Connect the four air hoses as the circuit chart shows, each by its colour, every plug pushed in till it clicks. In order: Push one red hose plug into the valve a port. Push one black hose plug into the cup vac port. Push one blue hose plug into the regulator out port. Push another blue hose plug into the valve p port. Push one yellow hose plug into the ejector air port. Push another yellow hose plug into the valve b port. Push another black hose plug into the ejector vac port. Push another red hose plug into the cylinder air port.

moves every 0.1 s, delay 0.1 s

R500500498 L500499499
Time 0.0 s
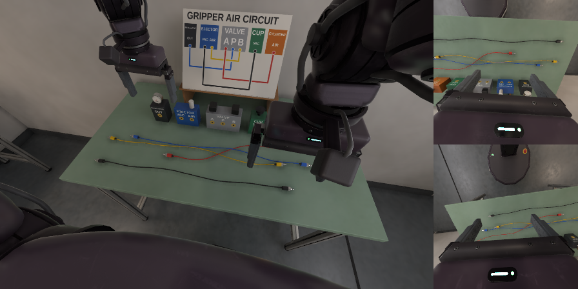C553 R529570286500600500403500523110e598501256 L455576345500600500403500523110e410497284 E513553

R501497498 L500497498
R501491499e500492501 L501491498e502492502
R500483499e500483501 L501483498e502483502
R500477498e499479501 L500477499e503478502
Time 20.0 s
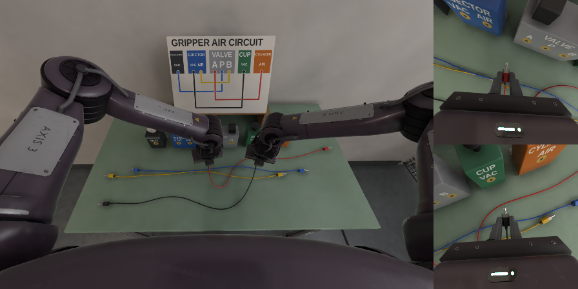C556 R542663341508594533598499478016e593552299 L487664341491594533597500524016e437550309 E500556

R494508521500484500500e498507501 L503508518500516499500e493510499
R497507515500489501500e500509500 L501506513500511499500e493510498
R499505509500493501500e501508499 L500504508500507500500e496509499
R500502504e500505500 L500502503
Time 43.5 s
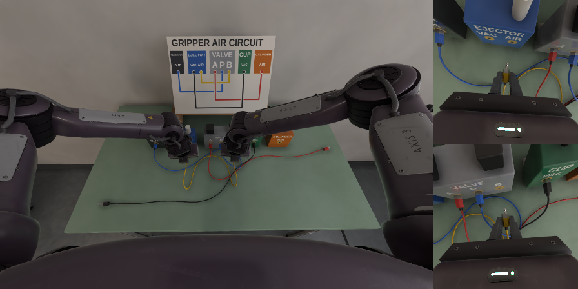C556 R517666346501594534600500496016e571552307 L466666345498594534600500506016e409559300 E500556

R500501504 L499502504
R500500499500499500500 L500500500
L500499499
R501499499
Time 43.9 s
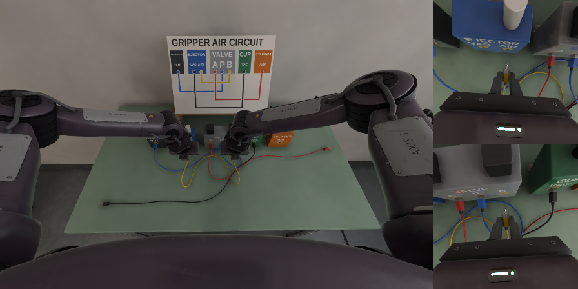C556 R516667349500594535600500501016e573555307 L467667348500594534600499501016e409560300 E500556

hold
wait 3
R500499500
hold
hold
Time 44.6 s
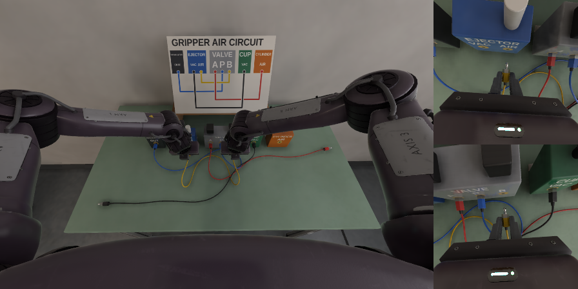C556 R517667349500594535600500501016e573554307 L467667349500594534600500501016e409560300 E500556

hold
R500500503 L500500504
R500500509 L500500509
R500500513 L501500512
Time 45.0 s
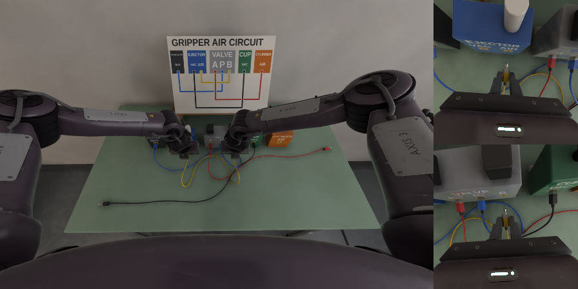C556 R517667351500594535600500501016e572555307 L467668350500594534600500501016e410560300 E500556

R500500514 L501500514
R500500513 L500499513
R500499511 L500499511
R500499510 L500498511
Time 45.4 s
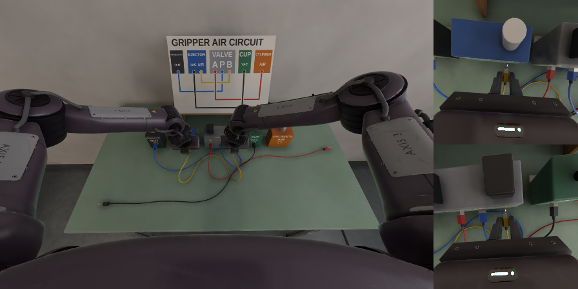C556 R516668357500594534600500501016e570556307 L467668356500594534600500501016e412560301 E500556

R500499511 L500499512
R500499513 L500499513501500500500
R500499514 L500499514
R500499513
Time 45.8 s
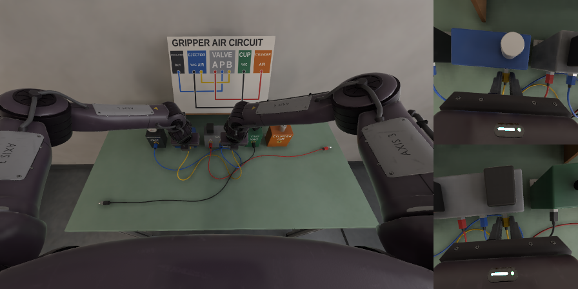C556 R516668361500594533600500501016e568557310 L466668361500595533600500501016e414561304 E500556

hold
R500499505 L500499505
R500499501 L500499501
R500499498 L500499498
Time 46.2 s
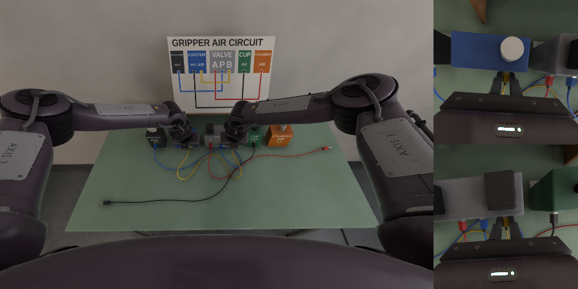C556 R516668362500594533600500501016e568557309 L467668361500594533600500501016e415561304 E500556

R500499496 L500499496
R500499496 L500499496
hold
hold
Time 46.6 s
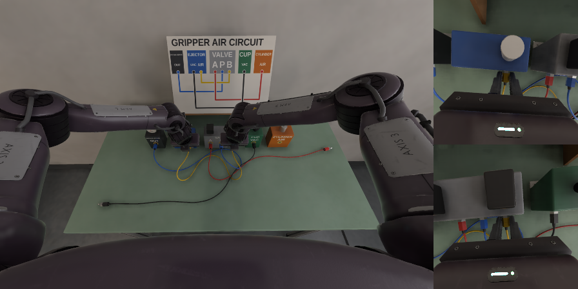C556 R516667360500594535600500501016e569556307 L467668359500594534600500501016e413560301 E500556

hold
R500499496500500500514 L500499496500500500514
R500499496500500500510 L500499496500500500511
hold
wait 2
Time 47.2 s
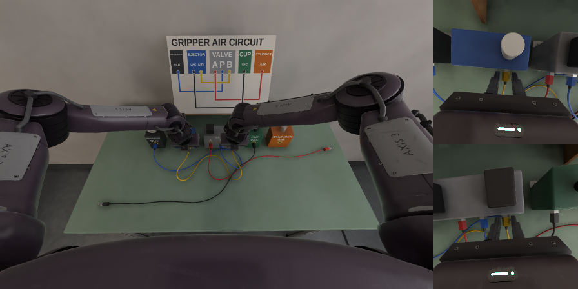C556 R516668359500594535600500501026e569556307 L467668358500594534600499501028e413560301 E500556

hold
R501497499 L501497499
R501492497 L501492497
R505484491500501500500 L498484491500498500500e495490499
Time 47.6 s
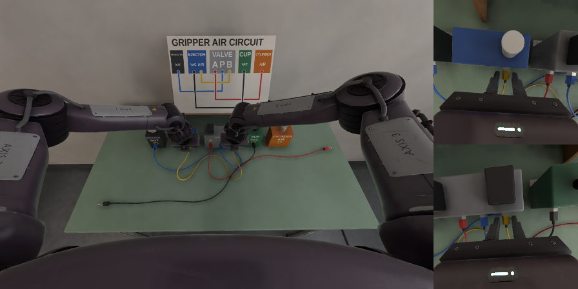C556 R516667359500594535600500501026e570556307 L467667358500594534600500501027e413560301 E500556

R513476484500504500500 L494478481500495500500e490485497
R527474480500509500500 L485476470500489501500e483488493
R544479478500514500500e534484489 L474479462500482501500e478494488
R556487481500517500500e538489485 L465487461500477500500e475496485
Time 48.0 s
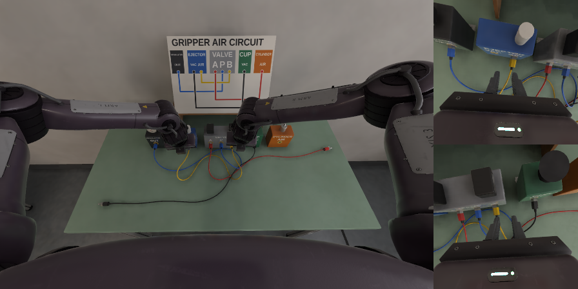C556 R525657352503594534600500491026e578550306 L462658348495594534599500514027e407555299 E500556

R561496486499519500500e537495482 L458497465500474500500
R563501489499521500500 L456504469499473500500
R564500491500522500500e538508476 L456506471499474500500
R564500491500523500500e536511475 L458505471500474501500
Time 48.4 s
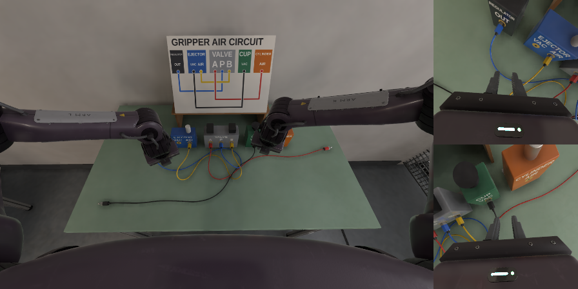C556 R552655347513594532592500462026e595546298 L443656334484594530586499551027e395554292 E500556

R564500489500524500500e529505477 L459504470500474501500
R564500491500524500500 L459504471500474500500
R563502496500524499500 L459505471500474500500
R561504502499524499500 L458505470499474500500
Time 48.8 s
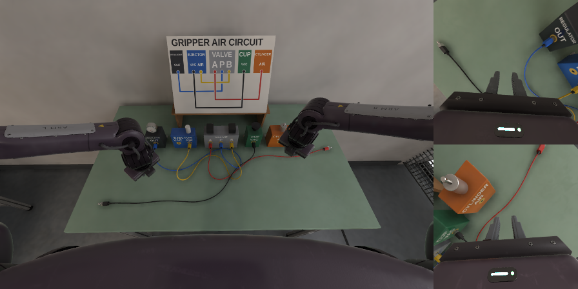C556 R581655344523594525572501431026e610549286 L425659321473594521559499580027e386556283 E500556

R560505511500523500500 L457504470499474500500
R558507519500522500500e495505506 L456504470500474501500
R554509523500520500500 L455505468500475501500
R548508525500516499500 L457505469500478500500
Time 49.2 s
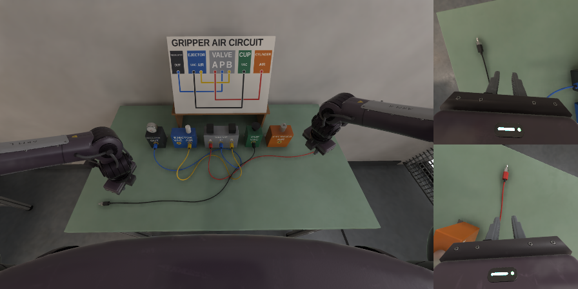C556 R607659350530594515544500410026e613551283 L406661308467594508523499597027e377557270 E500556

R539508522500513499500 L462504472500482500500
R528506517501509500500 L472502479500487500500
R518504511501505500500 L482501486500492500500
R510501506 L491500492
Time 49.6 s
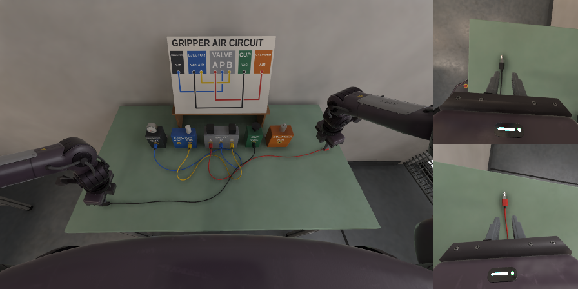C556 R623663359532594509527500404026e606557289 L391663297466594500498499600027e371556255 E500556

R504500502
L500499499
R500499498500501500500
L500499500500499500500
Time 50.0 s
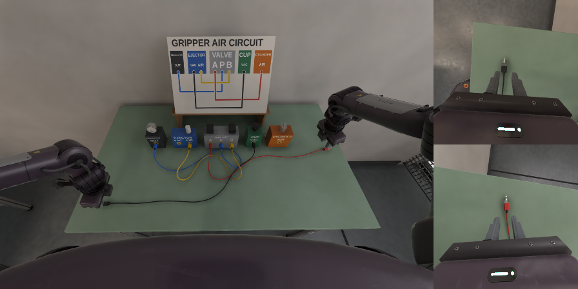C556 R625663361533594509526500403026e604558291 L390663296466594499497500600027e370556253 E500556

hold
hold
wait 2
R500500498
hold
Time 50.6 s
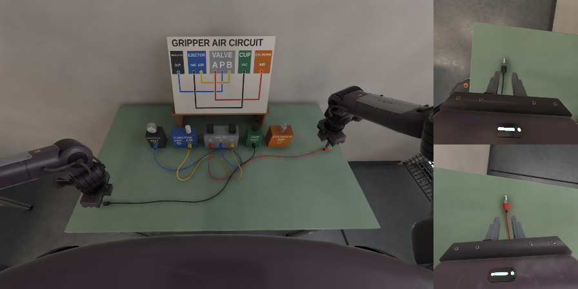C556 R625663360533594509525500403026e604558291 L390663296466594499496500600027e370556253 E500556

hold
hold
R502502499 L500503498
R505505500 L499507498
R509511501 L497512497
